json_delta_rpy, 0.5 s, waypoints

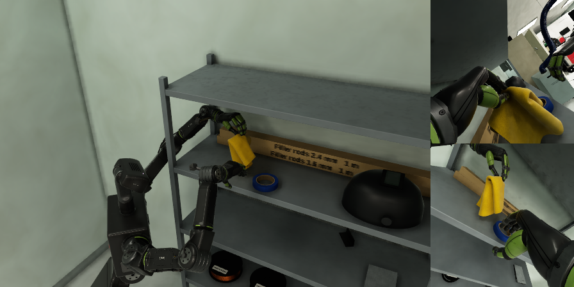R 470 -97 470, 33 29 -90, 67 60 44, 50, tips 15 14 124, 21 80 125, 4 79 125, -13 80 121, -27 82 109. L 563 107 568, 42 -65 -63, -36 52 -78, 1, tips 16 -39 124, 22 -57 127, 4 -54 127, -12 -47 121, -28 -49 109. Camera 119 -1385 1371, 19 86 -48, 97 -23 -4

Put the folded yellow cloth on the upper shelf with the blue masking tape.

{"right": {"position": {"x": -0.1, "y": 0.4, "z": 0.1}, "thumb": {"thumb_x": -0.1, "thumb_y": 0.1, "thumb_z": 0.0}, "middle": {"middle_x": 0.3, "middle_y": 0.4, "middle_z": -0.2}, "little": {"little_x": 0.1, "little_y": 0.0, "little_z": 0.0}}, "left": {"position": {"x": -85.7, "y": 101.9, "z": -54.3}, "rotation": {"roll": 9.2, "pitch": 4.7, "yaw": 0.8}, "grip": 0.00, "thumb": {"thumb_x": 2.5, "thumb_y": -29.3, "thumb_z": -14.8}, "index": {"index_x": -2.2, "index_y": 21.0, "index_z": -9.2}, "middle": {"middle_x": 1.1, "middle_y": 11.3, "middle_z": -6.1}, "ring": {"ring_x": 0.0, "ring_y": 0.1, "ring_z": 0.0}, "little": {"little_x": 0.2, "little_y": -0.5, "little_z": 0.0}}}
